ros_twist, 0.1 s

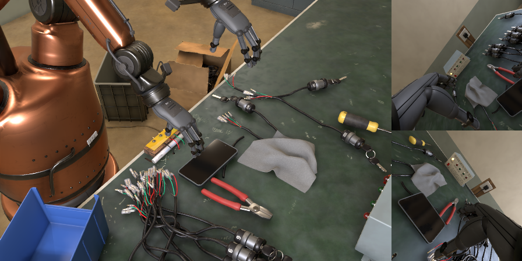R 494 104 113, 3 -1 -100, 100 1 3, 81, tips 13 -9 104, 18 89 104, 3 88 105, -10 87 102. L 530 242 281, 0 0 -100, -100 0 0, 81, tips 13 10 103, 18 -89 104, 3 -89 105, -11 -90 102. Camera 933 -371 755, -47 55 -69, 79 61 -5

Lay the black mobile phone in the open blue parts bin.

right_twist: {linear: {x: 0.065, y: 0.146, z: -0.096}, angular: {x: -0.01, y: -0.17, z: -0.34}}
right_gripper: {position: 0.081}
right_thumb: {thumb_x: 0.000, thumb_y: 0.000, thumb_z: 0.000}
right_index: {index_x: 0.000, index_y: 0.000, index_z: 0.000}
right_middle: {middle_x: 0.000, middle_y: 0.000, middle_z: 0.000}
right_ring: {ring_x: -0.001, ring_y: 0.019, ring_z: 0.002}
left_twist: {linear: {x: 0.000, y: -0.001, z: 0.000}, angular: {x: 0.00, y: 0.00, z: 0.00}}
left_gripper: {position: 0.081}
left_thumb: {thumb_x: 0.000, thumb_y: 0.000, thumb_z: 0.000}
left_index: {index_x: 0.000, index_y: 0.000, index_z: 0.000}
left_middle: {middle_x: 0.000, middle_y: 0.000, middle_z: 0.000}
left_ring: {ring_x: 0.000, ring_y: 0.000, ring_z: 0.000}
